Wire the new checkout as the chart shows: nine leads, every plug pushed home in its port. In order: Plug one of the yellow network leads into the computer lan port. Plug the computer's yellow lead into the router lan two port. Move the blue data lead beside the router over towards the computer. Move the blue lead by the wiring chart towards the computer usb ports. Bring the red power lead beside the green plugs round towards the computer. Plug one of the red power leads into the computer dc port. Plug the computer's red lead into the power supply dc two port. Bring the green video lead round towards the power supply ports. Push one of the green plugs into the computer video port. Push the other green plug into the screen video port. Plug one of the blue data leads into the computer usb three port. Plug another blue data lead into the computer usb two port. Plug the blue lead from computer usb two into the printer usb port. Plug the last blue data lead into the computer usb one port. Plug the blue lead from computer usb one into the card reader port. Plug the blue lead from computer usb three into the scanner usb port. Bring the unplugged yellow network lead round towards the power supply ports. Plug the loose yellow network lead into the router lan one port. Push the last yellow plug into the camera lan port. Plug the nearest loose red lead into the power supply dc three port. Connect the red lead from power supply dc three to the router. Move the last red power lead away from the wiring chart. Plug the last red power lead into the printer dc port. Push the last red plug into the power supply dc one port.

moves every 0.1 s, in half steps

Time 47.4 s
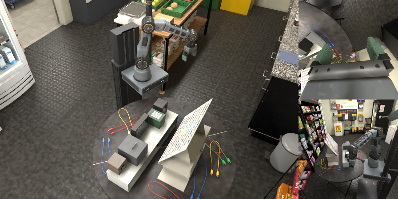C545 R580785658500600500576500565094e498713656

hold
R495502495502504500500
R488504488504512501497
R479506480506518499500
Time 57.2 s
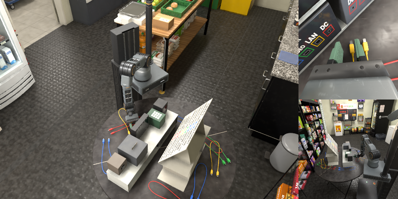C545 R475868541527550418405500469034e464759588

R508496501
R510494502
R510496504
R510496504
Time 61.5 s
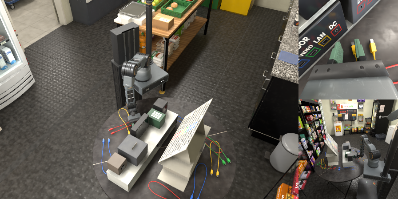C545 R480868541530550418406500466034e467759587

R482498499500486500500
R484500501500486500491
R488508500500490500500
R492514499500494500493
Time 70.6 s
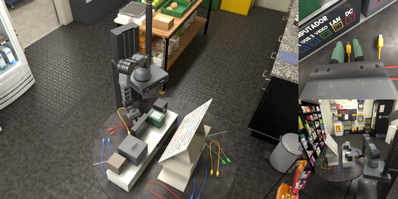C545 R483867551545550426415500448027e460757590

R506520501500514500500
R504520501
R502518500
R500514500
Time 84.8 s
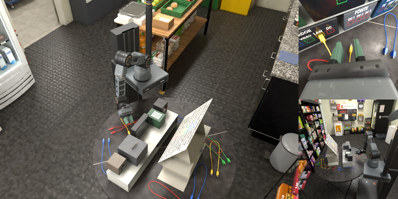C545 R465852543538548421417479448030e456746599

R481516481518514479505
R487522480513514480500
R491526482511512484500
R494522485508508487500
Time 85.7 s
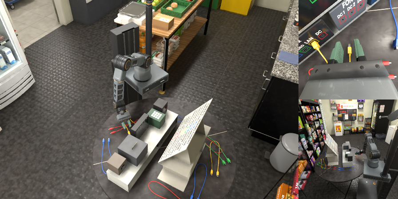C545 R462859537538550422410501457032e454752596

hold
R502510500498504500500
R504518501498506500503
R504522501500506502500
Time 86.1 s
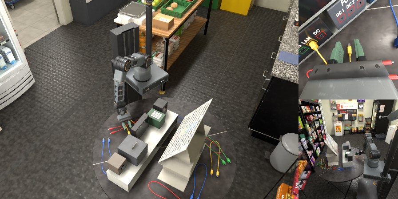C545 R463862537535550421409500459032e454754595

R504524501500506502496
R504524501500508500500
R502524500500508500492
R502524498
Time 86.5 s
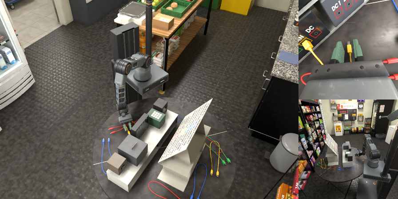C545 R463867537531550419407500464027e455758592

R502524498500502500500
R502520500
R502516502
R500512500
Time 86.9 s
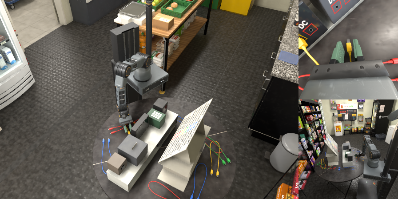C545 R464871537531550419406500465027e455762590

R498510500500500500503
hold
hold
hold
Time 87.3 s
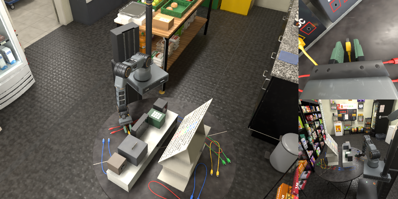C545 R463872537531549419406500465030e454764590

R502500500500500500495
hold
hold
R500500500500500500505
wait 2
R500500500500500500475
hold
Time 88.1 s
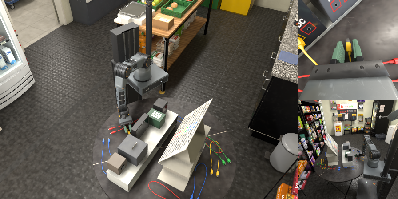C545 R464872537531549419406500465025e454764590

hold
hold
hold
hold
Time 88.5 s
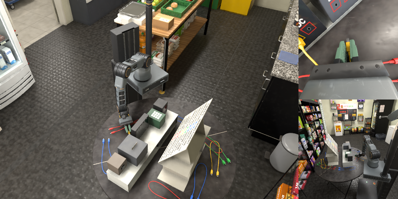C545 R464872537531549419406500465012e454764590

hold
hold
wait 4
R498482500500492500500
R497462495500484500500
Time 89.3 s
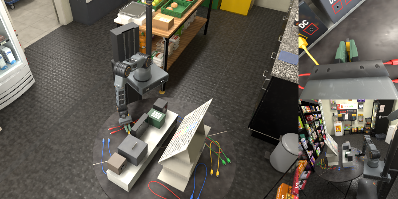C545 R463869537534549420408500461012e454762590

R493450493500478500500
R492446487498474502500
R487448478495470505500
R481456467492468509500
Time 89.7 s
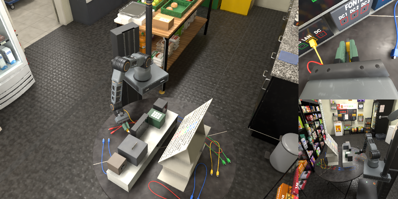C545 R461858533548549427418496443012e452755595

R477466456490470511500
R476472449488470510500
R476476449488470512500
R473478451488472512500
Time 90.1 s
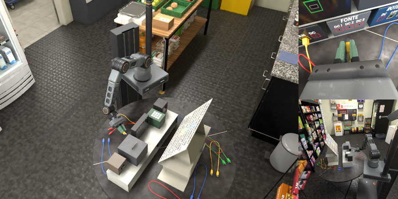C545 R456852522560548436435484426012e450757595

R477478456488476510500
R482482463491480509500
R487486469493484507500
R492490476493488505500
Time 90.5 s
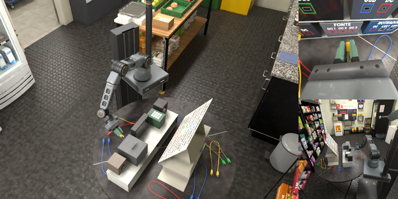C545 R452849514566548442447475419012e449762593

R496494487
hold
R500498500500500500500
hold
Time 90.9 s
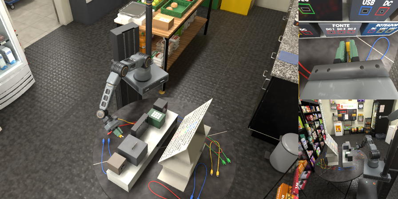C545 R451848513567548443449474418012e449764593

hold
R502500500
R502500500500498500500 B500500499
hold
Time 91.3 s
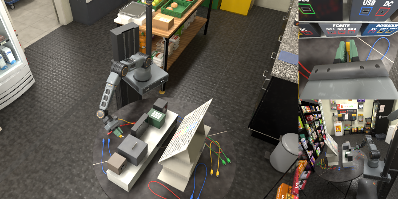C545 R451848514567548443449474418012e449764593

B500500498
R502500498 B500500497
R504500499 B499500496
R506500499 B499500495
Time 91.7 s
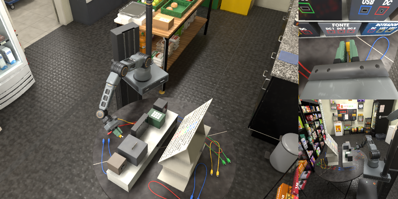C545 R451848514567548443449474418012e448764593

R506498499 B500500495
R509500497500498500500 B500500495
R512500498 B499500494
R512500498500498500500 B499500493
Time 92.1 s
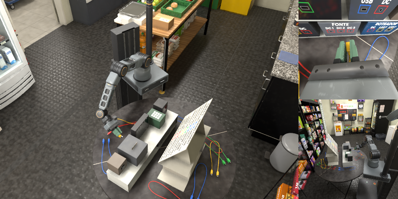C545 R450848514566548442448474419012e448764593

R513500496 B499500493
R515500496500496500500 B499500493
R517498497500496500500 B500500493
R517500497500496500500 B500500492
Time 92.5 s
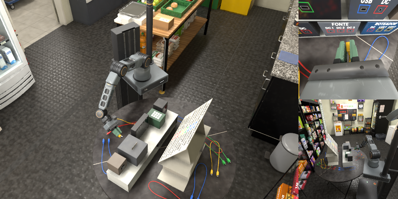C545 R450848514566548443448474419012e448764593

R519500495 B499500491
R517500497500498500500 B499500490
R519500497500496500500 B499500490
R523500496500496500500 B499500489
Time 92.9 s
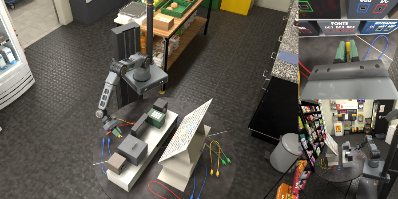C545 R449848514566548442448474419012e447764593

R523498494500496500500 B499500489
R523498494500496500500 B498500488
R525500494500496500500 B498500488
R525500494500496500500 B499500487
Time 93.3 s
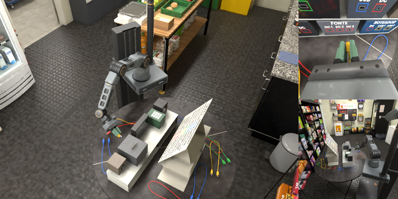C545 R448848514566548442447474419012e446763593

R530500493500494500500 B499500487
R529500495500494500500 B499500487
R527500494500494500500 B498500486
R530500493500494500500 B498500485
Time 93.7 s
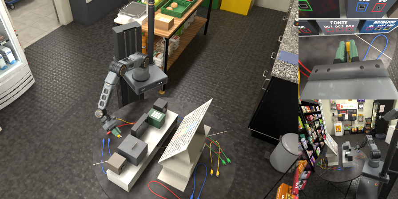C545 R448848514566548442448474419012e446763593

R532500493500496500500 B499500485
R534500493500496500500 B499500485
R536500492500494500500 B498500484
R534498491500494500500 B498500483
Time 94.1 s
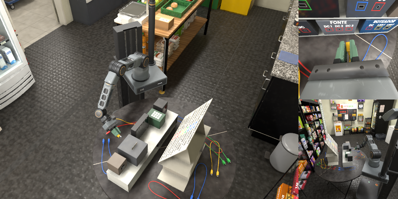C545 R447848514565548441447474419012e445763594

R536500492500492500500 B498500482
R538500492500492500500 B498500483
R540500492500494500500 B498500483
R540500490500494500500 B498500482
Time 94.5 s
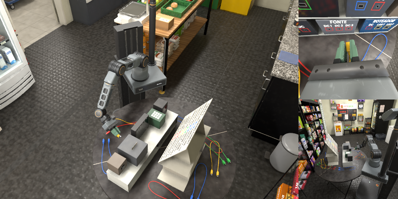C545 R447848514565548441447474419012e444763594

R540500490500492500500 B498500481
R540500490500492500500 B498500481
R542498491500492500500 B498500481
R544500491500492500500 B498500480
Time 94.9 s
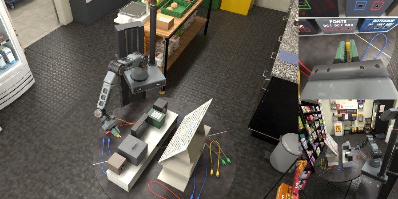C545 R447848514565548442447474419012e444763594

R544500491500492500500 B498500479
R542500491500492500500 B498500479
R546500489500492500500 B498500479
R546500489500492500500 B498500479
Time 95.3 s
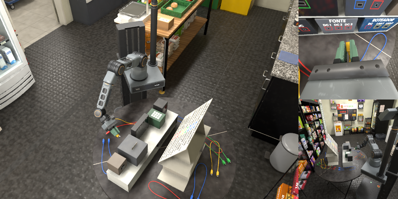C545 R446848514565548441447474420012e443763594

R546500489500492500500 B498500479
R549498488498492500500 B498500478
R551500488498492500500 B498500478
R548500490500492500500 B497500478
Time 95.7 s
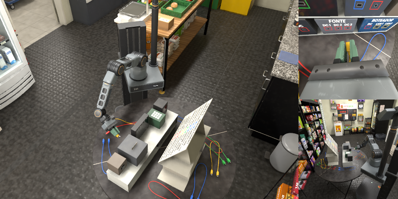C545 R446848514565548441446473420012e442763595

R548500490500492500500 B497500478
R551498488500490500500 B498500477
R551500488500490500500 B498500477
R551500488500490500500 B498500477
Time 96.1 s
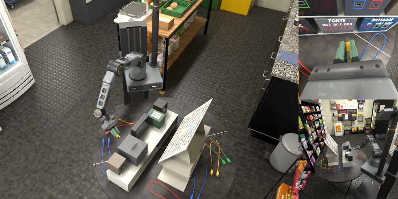C545 R445848514565548441446473420012e441763595

R551500488500492500500 B497500476
R553500486500492500500 B497500476
R553500488500490500500 B498500476
R555500489500490500500 B498500476
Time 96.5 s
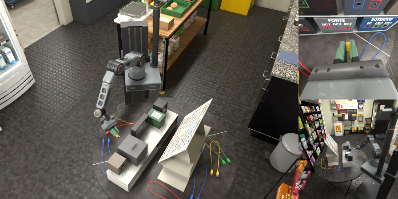C545 R445848514564548440446473420012e441763596

R555500489500490498500 B497500476
R555498489500490500500 B497500476
R555498487500490500500 B498500476
R555500487500490500500 B498500476
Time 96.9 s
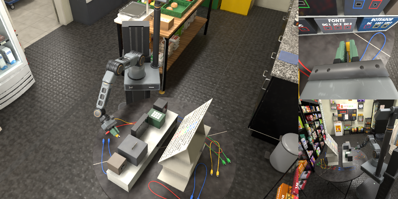C545 R445848514565548441446474420012e440763596

R555500487500490500500 B497500475
R553498488500490500500 B497500475
R553500488500490500500 B497500475
R555500487500490500500 B498500475
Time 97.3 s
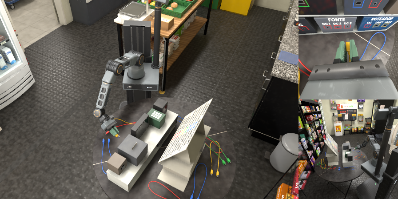C545 R444848515565548441446474420012e439764597

R557500487500490500500 B498500475
R557500485500490500500 B497500475
R557500487500490500500 B497500475
R557500487500490500500 B497500475
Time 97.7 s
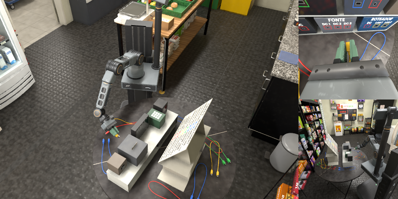C545 R445848514565548441446474420012e439764598

R557500487500490500500 B498500475
R557500487500490500500 B498500476
R557500487500490500500 B497500475
R557500487500490500500 B497500475
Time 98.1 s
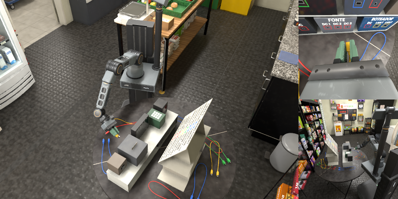C545 R445848514565548441446474420012e439765598

R553498488498492500500 B497500475
R555500487500490500500 B498500475
R557500487500490498500 B498500475
R557500487500490498500 B497500476
